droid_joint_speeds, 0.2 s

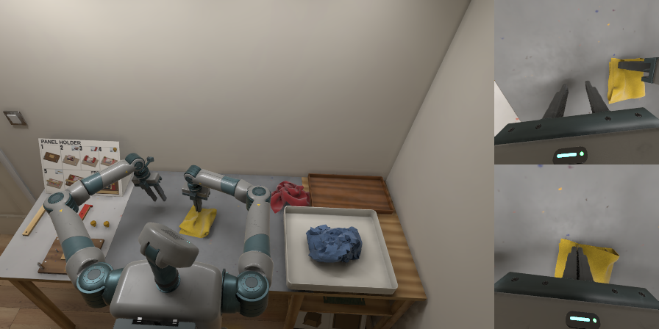R joints 81 6 -90 75 -98 87 -98, 651 48 17, 0 0 -100, -22 -97 0, 2. L joints 84 46 -84 91 -84 80 37, 656 242 82, 0 -26 -96, -13 -96 26, 44. Torso joints 648. Base. Camera -354 -232 1349, 71 2 -70, 5 -100 2

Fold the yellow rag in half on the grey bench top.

[-0.01, 0.01, 0.02, -0.01, 0.02, -0.01, -0.03, 0.87, 0.00, 0.00, 0.00, 0.00, 0.00, 0.00, 0.00, 0.66, 0.000, 0.000, 0.000, 0.00]
